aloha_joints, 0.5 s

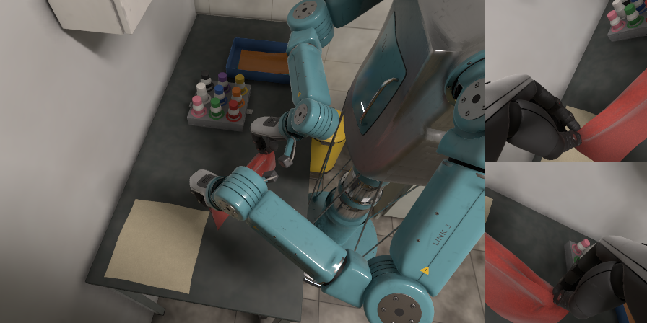R joints 62 -18 -94 80 33 -115 126, 345 108 235, -1 -3 -100, 83 -55 0, 0, tips 14 43 123, 19 50 125, 4 52 124. L joints 17 44 -19 109 50 -68 -6, 451 269 236, 2 2 -100, -84 55 -1, 0, tips 15 -39 123, 21 -52 125, 4 -49 123. Torso joints 483. Base. Camera 330 561 885, 8 -53 -84, -99 -15 0
[0.302, 0.767, -0.334, 1.909, 0.879, -1.187, -0.102, 0.00, 0.015, -0.039, 0.123, 0.021, -0.052, 0.125, 0.004, -0.049, 0.123, 1.079, -0.309, -1.648, 1.399, 0.573, -2.014, 2.192, 0.00, 0.014, 0.043, 0.123, 0.019, 0.050, 0.125, 0.004, 0.052, 0.124, 0.483, 0.000, 0.000, 0.000]

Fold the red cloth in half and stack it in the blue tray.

[0.305, 0.766, -0.336, 1.908, 0.877, -1.188, -0.101, 0.00, 0.017, -0.058, 0.116, 0.020, -0.038, 0.119, 0.004, -0.047, 0.122, 1.079, -0.306, -1.647, 1.402, 0.574, -2.014, 2.191, 0.00, 0.017, 0.058, 0.116, 0.019, 0.037, 0.119, 0.005, 0.046, 0.122, 0.483, 0.008, -0.027, -0.191]
